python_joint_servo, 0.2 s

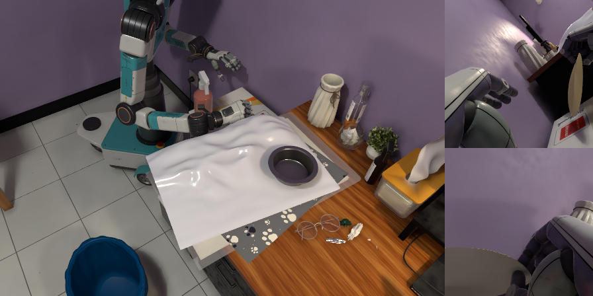R joints 1 13 24 116 92 -49 -54, 517 -248 678, 62 52 -59, 60 17 78, 0, tips 17 38 104, 20 52 103, 7 33 76, -8 29 69, -17 30 61. L joints -12 25 -28 137 -2 -16 10, 398 1 664, 62 -44 -64, -53 37 -77, 93, tips 15 10 122, 21 -103 119, 4 -105 123, -13 -106 119, -28 -102 98. Torso joints 172. Camera 550 -1257 1579, -9 66 -74, 99 16 3
right.servo_j([0.020, 0.224, 0.419, 2.028, 1.604, -0.857, -0.951])
right.gripper.move(0.000)
right.move_thumb(0.017, 0.038, 0.104)
right.move_index(0.020, 0.052, 0.103)
right.move_middle(0.007, 0.033, 0.076)
right.move_ring(-0.008, 0.029, 0.069)
right.move_little(-0.017, 0.030, 0.061)
left.servo_j([-0.201, 0.436, -0.490, 2.399, -0.040, -0.275, 0.170])
left.gripper.move(0.093)
left.move_thumb(0.015, 0.010, 0.122)
left.move_index(0.021, -0.103, 0.119)
left.move_middle(0.004, -0.105, 0.123)
left.move_ring(-0.013, -0.106, 0.119)
left.move_little(-0.028, -0.102, 0.098)
torso.move(0.172)

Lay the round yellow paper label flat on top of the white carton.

right.servo_j([0.006, 0.221, 0.381, 1.932, 1.653, -0.840, -1.077])
right.move_thumb(0.018, 0.041, 0.102)
right.move_index(0.021, 0.049, 0.100)
right.move_ring(-0.009, 0.029, 0.068)
right.move_little(-0.017, 0.031, 0.062)
